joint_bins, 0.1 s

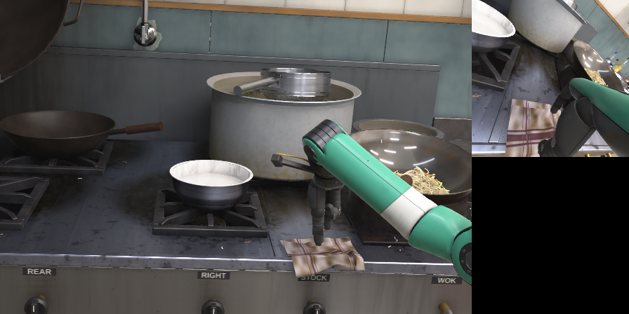R joints 5 -6 118 -35 -94 55, 489 -146 866, -3 -4 -100, 37 -93 2, 41, tips 21 16 153, 21 100 155, 9 55 93. Camera -270 1067 1442, 62 -73 -29, -75 -66 6

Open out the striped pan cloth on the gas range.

127 130 125 125 124 142 95 128 128 128 128 128 128 128 128 128
